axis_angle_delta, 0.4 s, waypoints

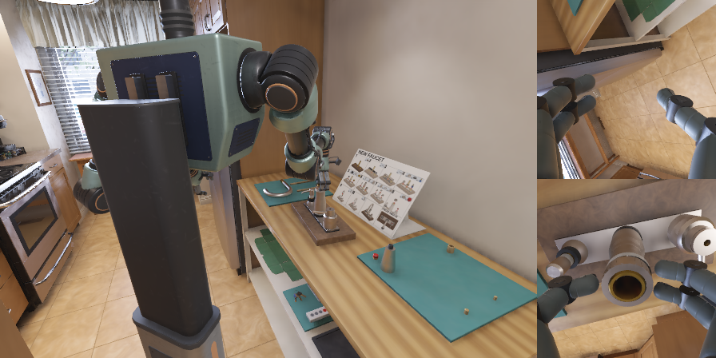R 599 -182 1035, 0 0 -100, -87 -49 0, 49, tips 0 -33 130, 12 32 132, -12 32 131. L 459 327 1035, 69 13 -72, -71 -8 -70, 60, tips 0 39 145, 12 -38 147, -12 -38 146. Base. Camera -434 -426 1498, 84 40 -37, 42 -91 -5

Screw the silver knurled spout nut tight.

right position: 0.0 0.0 0.0; rotation: 0.00 0.00 1.00 32.4; gripper: 5.1; thumb: 0.0 0.0 0.0; index: 0.0 0.1 0.0; middle: 0.0 0.1 0.0
left position: 0.0 0.0 0.0; rotation: -0.27 0.91 0.31 0.6; thumb: 0.0 0.0 0.0; index: 0.0 0.0 0.0; middle: 0.0 0.0 0.0
base: 0.0 0.0 0.0
